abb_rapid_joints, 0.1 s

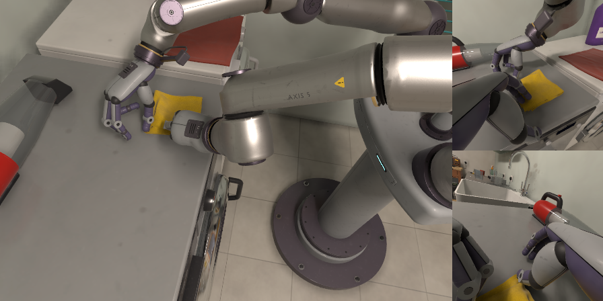R joints -13 73 27 18 46 -26, 748 17 21, -3 38 -92, 85 49 17, 30, tips 17 28 137, 25 75 138, 5 75 137, -11 30 88. L joints -12 46 83 32 24 -30, 602 28 22, -16 -47 -87, -94 34 -1, 61, tips 16 -13 137, 26 -90 138, 6 -91 138, -11 -31 88. Camera 607 453 574, -9 -55 -83, -100 8 5
T_ROB_R: MoveAbsJ [-13.4,73.5,27.1,18.1,46.2,-25.7], vmax, fine, tool0;
T_ROB_R: g_MoveTo 30.0;
T_ROB_R: Set_thumb [16.5,28.0,136.6];
T_ROB_R: Set_index [24.6,74.5,137.6];
T_ROB_R: Set_middle [5.5,74.6,137.5];
T_ROB_R: Set_ring [-10.9,30.4,88.1];
T_ROB_L: MoveAbsJ [-11.6,45.8,83.5,32.1,24.0,-30.0], vmax, fine, tool0;
T_ROB_L: g_MoveTo 60.8;
T_ROB_L: Set_thumb [16.5,-13.2,136.9];
T_ROB_L: Set_index [26.0,-89.5,138.0];
T_ROB_L: Set_middle [5.5,-91.4,137.5];
T_ROB_L: Set_ring [-10.9,-30.5,87.8];

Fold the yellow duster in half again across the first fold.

T_ROB_R: MoveAbsJ [-13.3,73.7,27.4,18.4,45.8,-26.3], vmax, fine, tool0;
T_ROB_R: g_MoveTo 36.0;
T_ROB_R: Set_thumb [12.8,22.6,137.1];
T_ROB_R: Set_index [24.4,74.7,137.6];
T_ROB_R: Set_middle [5.5,74.9,137.4];
T_ROB_R: Set_ring [-10.9,30.5,88.3];
T_ROB_L: MoveAbsJ [-11.6,45.9,83.3,31.8,24.2,-29.6], vmax, fine, tool0;
T_ROB_L: g_MoveTo 59.4;
T_ROB_L: Set_thumb [16.6,-14.1,136.9];
T_ROB_L: Set_index [26.1,-89.7,138.0];
T_ROB_L: Set_middle [5.5,-88.4,137.5];
T_ROB_L: Set_ring [-10.9,-30.5,87.9];
